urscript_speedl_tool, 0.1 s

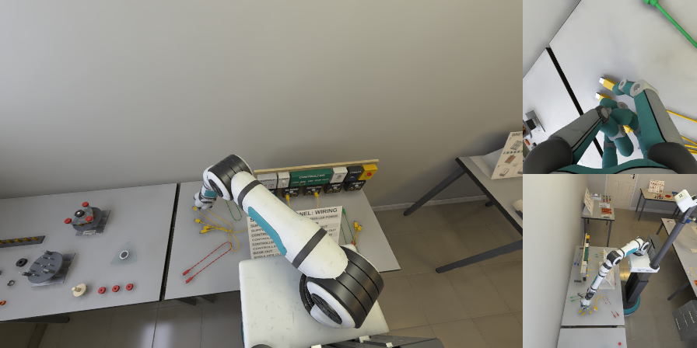R -324 1015 558, -36 88 32, 15 39 -91, 25, tips 0 32 88, 20 -7 146, -1 -9 125, -12 17 147, 17 5 104. Base. Camera 1875, 0 80 60, 100 0 0

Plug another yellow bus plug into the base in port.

speedl(in_tool([-0.001, 0.019, 0.067, 0.10, 0.00, -0.03]), a=5)
rq_move(206)
set_thumb([0.000, 0.000, 0.000])
set_index([0.000, 0.000, 0.000])
set_middle([0.000, 0.000, 0.000])
set_ring([0.000, 0.000, 0.000])
set_little([0.000, 0.000, 0.000])
set_base([0.000, 0.000, 0.00])
